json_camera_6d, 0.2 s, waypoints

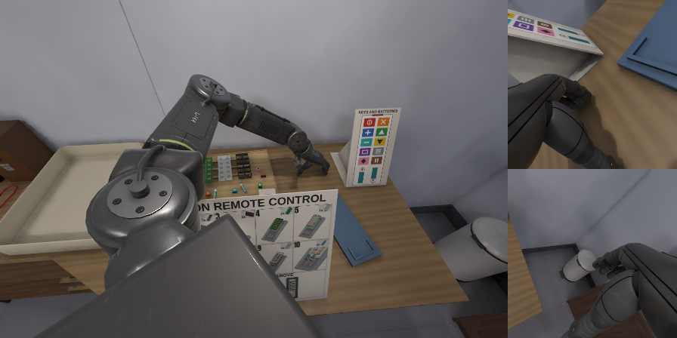R 458 91 211, 0 65 76, 80 -46 39, 81, tips 13 -10 103, 18 89 104, 3 89 105, -11 90 102, -24 88 86. L 219 17 753, 0 65 76, -100 5 -4, 81, tips 13 12 103, 17 -90 103, 3 -90 105, -11 -91 102, -24 -89 85. Base. Head 53 49. Camera 600, 0 -65 -76
{"right": {"position": [0.458, 0.091, 0.211], "rotation": [-0.604, -0.604, 0.519, 0.797, -0.459, 0.393], "gripper": 0.081, "thumb": [0.013, -0.010, 0.103], "index": [0.018, 0.089, 0.104], "middle": [0.003, 0.089, 0.105], "ring": [-0.011, 0.090, 0.102], "little": [-0.024, 0.088, 0.086]}, "left": {"position": [0.219, 0.017, 0.753], "rotation": [0.070, 0.758, -0.649, -0.998, 0.055, -0.043], "gripper": 0.081, "thumb": [0.013, 0.012, 0.103], "index": [0.017, -0.090, 0.103], "middle": [0.003, -0.090, 0.105], "ring": [-0.011, -0.091, 0.102], "little": [-0.024, -0.089, 0.085]}, "base": [0.000, 0.000, 0.000], "head": [0.920, 0.861]}

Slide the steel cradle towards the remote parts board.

{"right": {"position": [0.458, 0.091, 0.211], "rotation": [-0.604, -0.605, 0.519, 0.797, -0.460, 0.392], "gripper": 0.081, "thumb": [0.013, -0.010, 0.103], "index": [0.018, 0.089, 0.104], "middle": [0.003, 0.089, 0.105], "ring": [-0.011, 0.090, 0.102], "little": [-0.024, 0.088, 0.086]}, "left": {"position": [0.223, 0.011, 0.723], "rotation": [0.073, 0.756, -0.651, -0.997, 0.053, -0.050], "gripper": 0.081, "thumb": [0.012, 0.013, 0.102], "index": [0.017, -0.090, 0.103], "middle": [0.003, -0.090, 0.104], "ring": [-0.010, -0.091, 0.102], "little": [-0.024, -0.089, 0.085]}, "base": [0.000, 0.000, 0.001], "head": [0.920, 0.861]}
